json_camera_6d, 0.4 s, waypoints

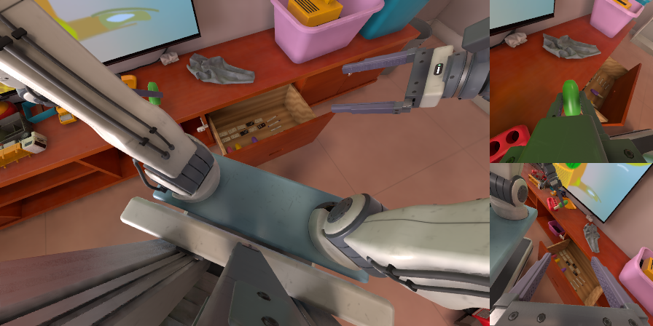R 207 -157 342, -72 -18 67, 30 -95 7, 80. L -293 -223 531, 49 -26 83, 87 22 -44, 31. Camera 818, 0 -36 -93
{"right": {"position": [0.207, -0.157, 0.342], "rotation": [-0.619, -0.254, -0.743, 0.302, -0.950, 0.074], "gripper": 0.080}, "left": {"position": [-0.293, -0.223, 0.531], "rotation": [0.071, -0.939, -0.337, 0.869, 0.224, -0.442], "gripper": 0.031}}

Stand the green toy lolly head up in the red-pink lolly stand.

{"right": {"position": [0.207, -0.157, 0.342], "rotation": [-0.620, -0.254, -0.742, 0.302, -0.950, 0.073], "gripper": 0.080}, "left": {"position": [-0.419, -0.211, 0.512], "rotation": [0.164, -0.654, -0.738, 0.897, 0.411, -0.165], "gripper": 0.020}}
